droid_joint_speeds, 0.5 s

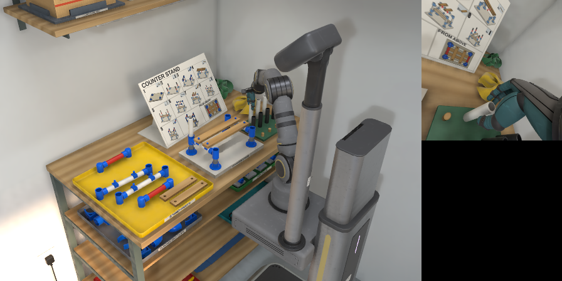R joints 24 28 -18 88 18 29 -13, 501 -330 107, 0 0 -100, 79 -61 0, 34, tips 13 16 105, 18 63 106, 3 63 106. Torso joints 459. Base. Camera -541 1062 1097, 56 -60 -57, -73 -68 0

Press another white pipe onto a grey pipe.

[0.02, 0.04, 0.03, 0.03, 0.02, -0.07, -0.02, 0.57, 0.000, 0.000, 0.000, 0.000, 0.000, 0.000, 0.000, 0.000, 0.000, 0.000, 0.000, 0.000, 0.000]
